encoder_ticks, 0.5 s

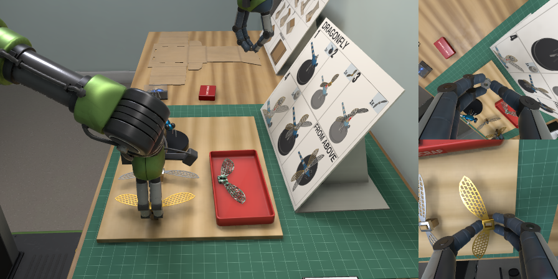R joints 18 13 56 38 -85 62, 486 -282 40, 0 0 -100, 1 -100 0, 15, tips 0 -16 144, 12 16 146, -12 15 146. L joints -7 35 52 28 -56 134, 714 103 211, 0 0 -100, 73 -69 0, 5, tips 0 11 144, 12 -13 146, -12 -9 145. Torso joints 841. Base. Camera 569 -835 544, 3 84 -54, 100 -4 0
2254,2191,2688,2480,1082,2759,15,0,-16,144,12,16,146,-12,15,146,1970,2442,2637,2361,1415,3572,5,0,11,144,12,-13,146,-12,-9,145,841,0,0,2048

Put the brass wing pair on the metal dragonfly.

2254,2173,2749,2478,1048,2786,0,0,-5,140,12,6,143,-12,6,143,1970,2442,2637,2361,1415,3572,0,0,-5,136,12,4,139,-12,0,141,841,0,0,2048
